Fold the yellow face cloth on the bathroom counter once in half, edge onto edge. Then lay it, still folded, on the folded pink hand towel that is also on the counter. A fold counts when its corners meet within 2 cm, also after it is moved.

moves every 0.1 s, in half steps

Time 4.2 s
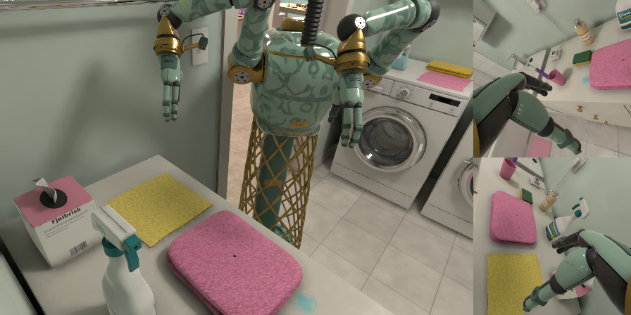C534 R471573408500600500505500400081t513490603i518589604m503590605e518513435 L560568382500600500495500600081t513510603i518411604m503411605e609518432

R503500503 L503500503
R503494503 L503496503
R503484503e499486496 L503484503e497486497
R501470501e499468496 L503470503e499470496
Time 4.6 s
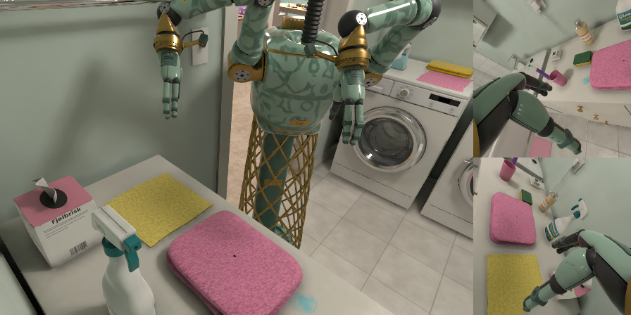C534 R471570408500600500505500400081t513490603i518589604m503590605e518512436 L560566382500600500495500600081t513510603i518411604m503411605e609516432

R500456503e499460496 L501458504e499462496
R501446504e501460499 L501448504e497460497
R503450503e501460499 L503450503e497460497
R503458503e500460497 L503458503e497462497
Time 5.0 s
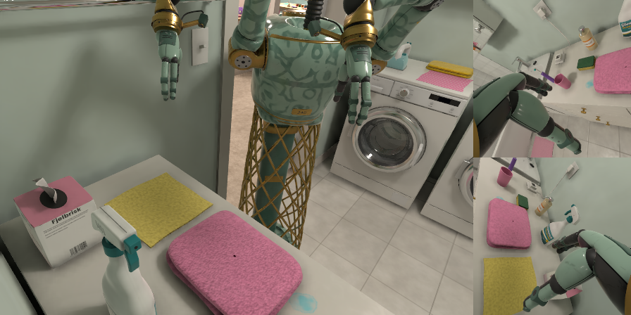C534 R471560408500600500505500400081t513490603i518589604m503590605e519502436 L560555382500600500495500600081t513510603i518411604m503411605e609507433

R503460503e499462496 L501460501e497462497
R503460503e499462496 L501460501e497462497
R501460501e499462496 L503462503e499462496
R503460503e499462496 L503460503e499462496
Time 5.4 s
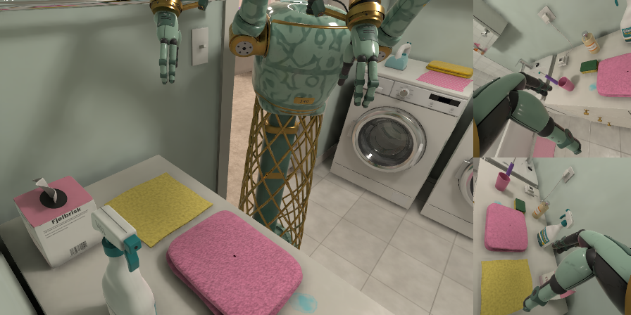C534 R471551408500600500505500400081t513490603i518589604m503590605e518493436 L560546382500600500495500600081t513510603i518411604m503411605e609498433

R503462503e499462496 L503462503e499462496
R503470503e494462494 L503472503e497464494
R503486503e494476494 L503486503e499478493
hold
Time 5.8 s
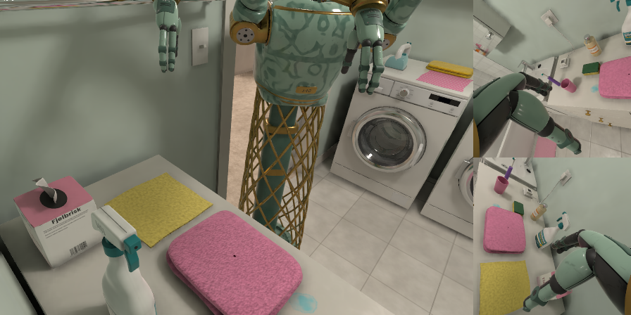C534 R471546408500600500505500400081t513490603i518589604m503590605e518485435 L560541382500600500495500600081t513510603i518411604m503411605e609490432

hold
hold
hold
hold
R503500500
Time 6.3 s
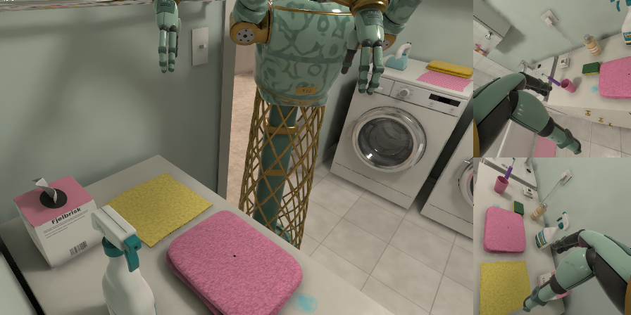C534 R471546407500600500505500400081t513490603i518589604m503590605e518485436 L560541382500600500495500600081t513510603i518411604m503411605e609490432

R504508490497498500500
R507520476496494499500
R509534460492494497500e486518469
R513550448487494496500e483526458
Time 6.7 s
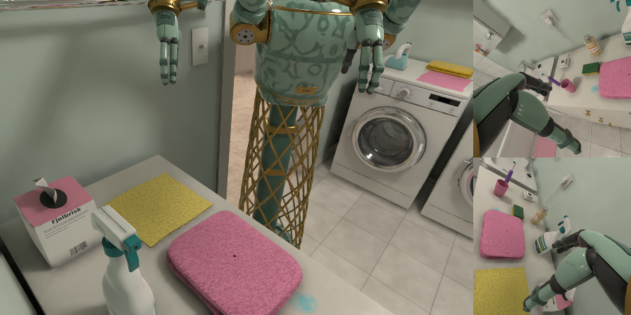C534 R473552400502600495508495400081t513490603i518589604m503590605e516487432 L560541382500600500495500600081t513510603i518411604m503411605e609490432

R517564441486494494500e478532455
R519578439486498491500e473540450
R521590445486504491500e470548448
R521602456487512493500
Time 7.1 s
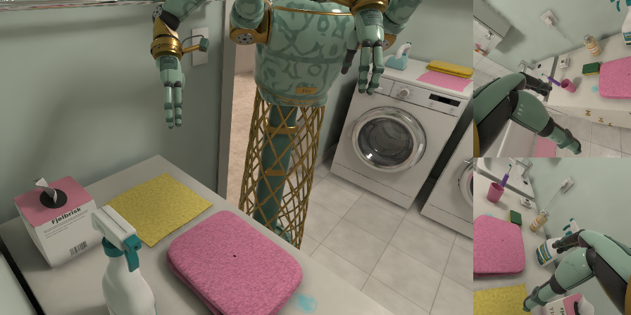C534 R477570386508599486507485401081t513490603i518589604m503590605e511496421 L560541382500600500495500600081t513510603i518411604m503411605e609490432

R518610470489520491500
R514614486493528493500e466568457
R508614506499536496500e468570465
R503610525504542496500e470566470
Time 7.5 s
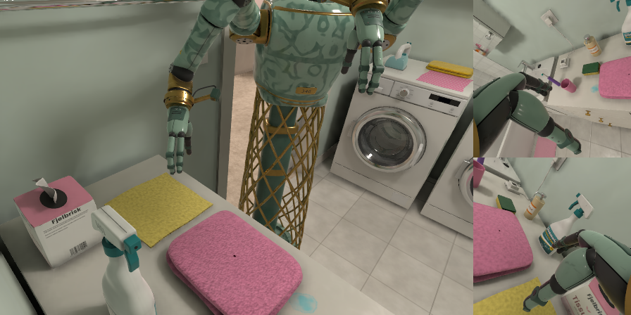C534 R479596384509598481483482403081t513490603i518589604m503590605e504510412 L560541382500600500495500600081t513510603i518411604m503411605e609490432

R496600541508546497500e468564479
R491588554513548501500e472558486
R491576565517546503500e477552491
R494564568517540503500e479546496
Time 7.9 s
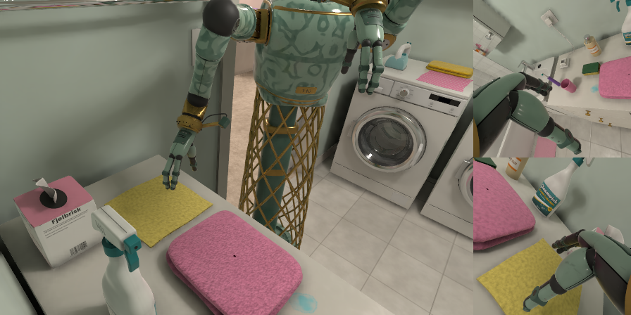C534 R477615396503599489451492413081t513490603i518589604m503590605e497523408 L560541382500600500495500600081t513510603i518411604m503411605e609490432

R496550564517536503500e480538500
R497538554517528503500e486524500
R500526542513520501500e492518500
R501514527507512501500e493512501
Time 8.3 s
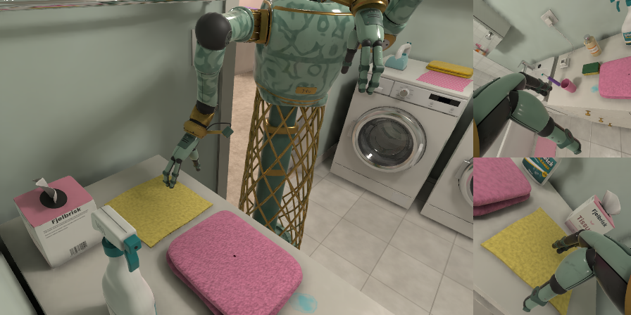C534 R476623407500600499435499424081t513490603i518589604m503590605e494530408 L560541382500600500495500600081t513510603i518411604m503411605e609490432

R501506513e497504500
hold
R501498501500500500500
hold
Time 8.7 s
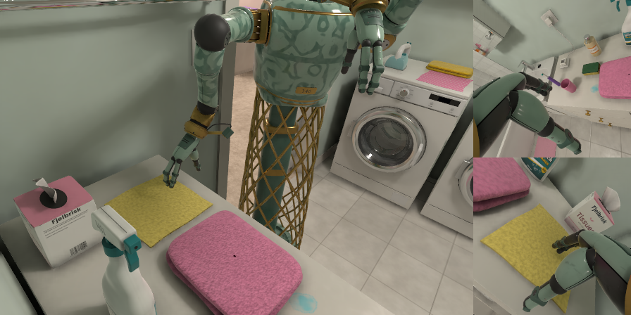C534 R476624408500600500434500425081t513490603i518589604m503590605e493531408 L560541382500600500495500600081t513510603i518411604m503411605e609490432

hold
hold
R503498503
R504498504
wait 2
